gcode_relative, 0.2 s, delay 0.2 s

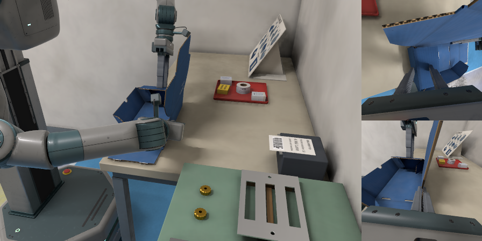R 594 -101 822, -4 91 -42, 100 1 -7, 3. L 513 99 869, 1 -40 -92, 2 -92 40, 50. Base. Camera 806 -909 1313, -19 85 -50, 98 21 -1

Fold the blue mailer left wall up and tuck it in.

T1 G91 G1 X0.0 Y0.0 Z0.0 A0.0 B0.0 C0.0 S0.5
T2 G91 G1 X0.0 Y0.0 Z0.0 A0.0 B0.0 C0.0 S49.5
M100 (base) 0.0 0.1 0.0
